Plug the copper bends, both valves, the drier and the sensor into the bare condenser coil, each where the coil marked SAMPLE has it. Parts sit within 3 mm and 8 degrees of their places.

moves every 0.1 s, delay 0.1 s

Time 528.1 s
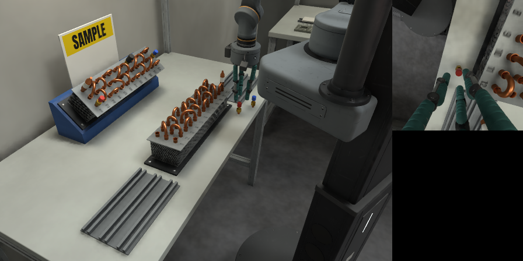C537 R540649504500600500416500446033e551518496

R498505498
R496511497e497512499
R496516498
R497517499
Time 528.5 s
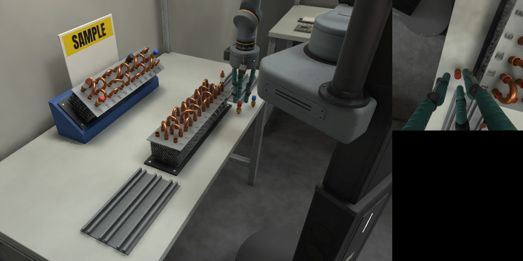C537 R540652503500600500416500446033e550520495

R498513499
R499509500500500501467
R500505501
Re504504497
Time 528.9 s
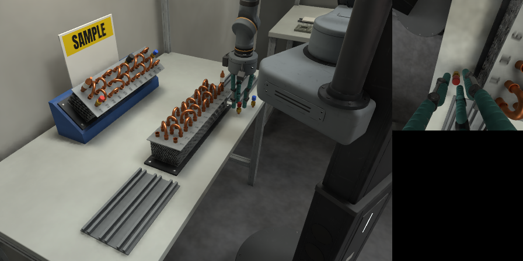C537 R539658503500600500416500446029e548526496

hold
hold
hold
R500492500
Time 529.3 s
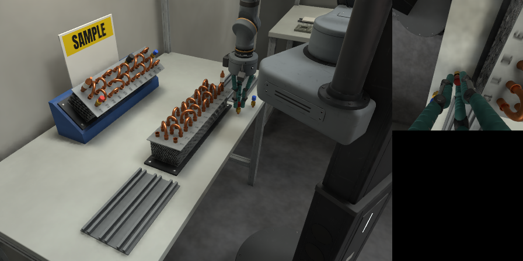C537 R539658503500600500416500446016e548526496

R498483499
R493469493e507473484
R487459484499499499500e507464476
R482457477
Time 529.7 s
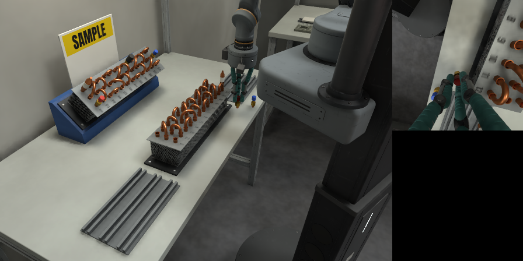C537 R537648501499600500416500446016e550519493

R477461471499498500500
R474464470499497500500
R473465469499497500500
R472470465499496500500
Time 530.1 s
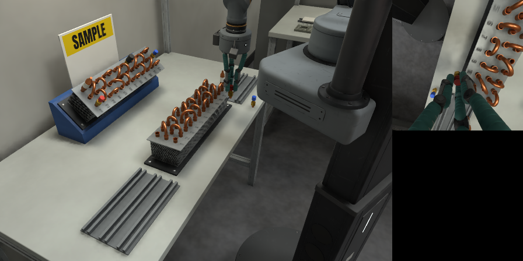C537 R527631489499600500418499443016e550504481

R470477461499495500500
R467487458500494500500
R465495457500494500500
R464499459499494501500
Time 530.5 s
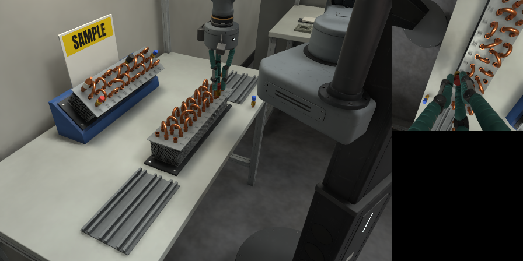C537 R514622472499600500422500437016e546497468

R466499461499494501500
R465499461499494501500e482509478
R464499460499495501500e482511478
R464501458499496501500e477511478
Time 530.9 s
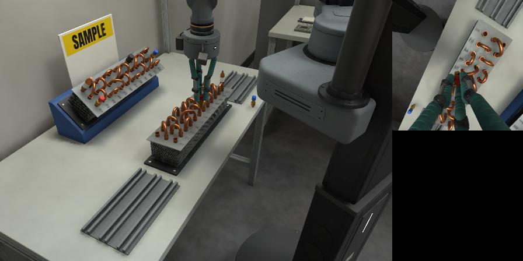C537 R500622454499600499428499430016e536500458

R465503458500496502500e475511476
R468504463500497501500
R474504469499498501500
R483510478
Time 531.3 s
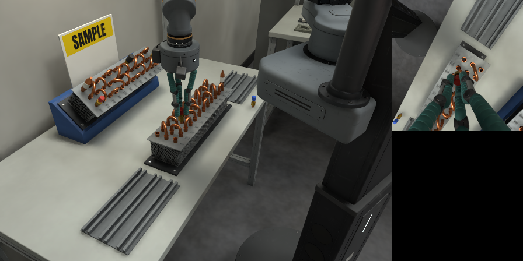C537 R487623438499600500432499427016e526505448

R491517488500499501500
R496518495
R499513499
hold
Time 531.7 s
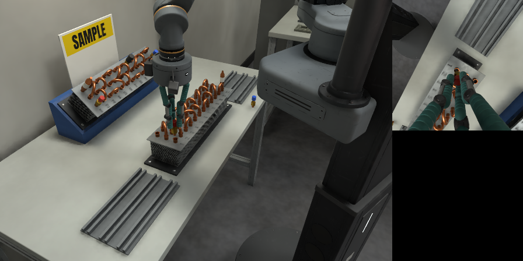C537 R482630431498600499433498426016e520510443

R501501500
hold
hold
hold
R501502501
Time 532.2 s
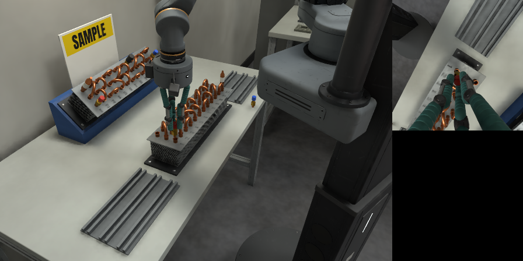C537 R482631431498600499433498426016e520511443

R501504500501500500500
R501506500
R500505500
R500505500
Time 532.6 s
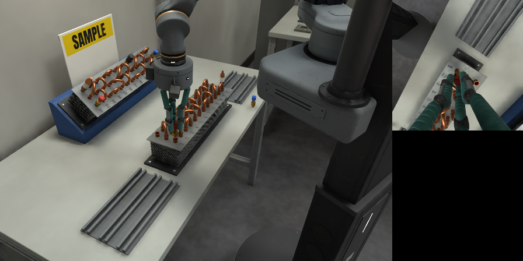C537 R483632431498600500433498426016e519512442

R500506500
R500506500
R500505500
hold
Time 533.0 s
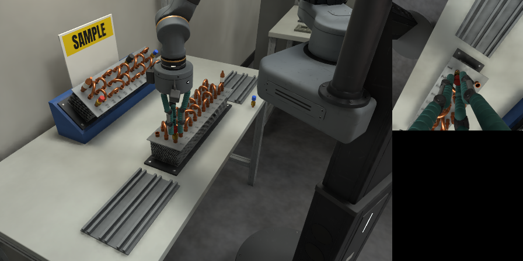C537 R483635431498600500433498426016e518514442

hold
R500500500500500499515
R500500500500500499507
R500501500500500500500
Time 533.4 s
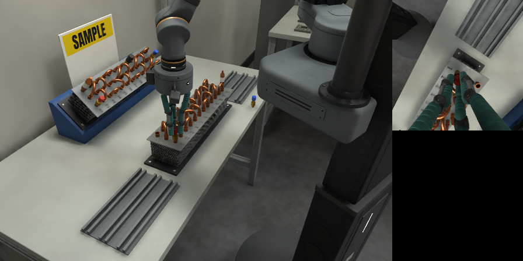C537 R483635431498600500433499426016e518515442

hold
hold
R500494500
R499485500
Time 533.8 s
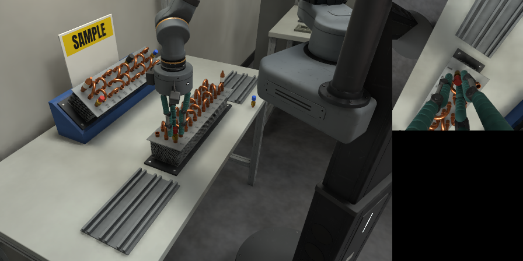C537 R483636431498600500433499426023e518515442

R503478504
R510476511
R520483521
R530494530500500500510
